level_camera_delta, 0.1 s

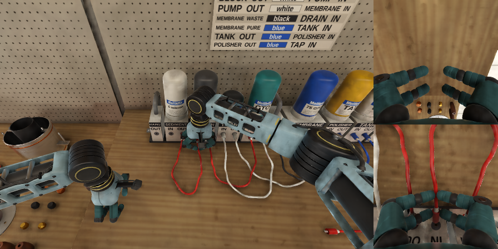R 43 525 404, 0 100 2, -100 0 -3, 2, tips 19 -8 109, 19 9 109, -19 13 108, -19 -13 108. L -203 528 200, 1 100 0, -1 0 -100, 22, tips 19 19 109, 19 -19 109, -19 -18 109, -19 19 109. Base. Head 0 45. Camera 570, 0 71 71, 100 0 0

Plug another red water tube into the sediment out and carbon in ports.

R499500505500500500498t500503498i500496497m500497498r500503498 L500500500500500500500t500500500i500500500m500501500r500500500 B500500500 E500499
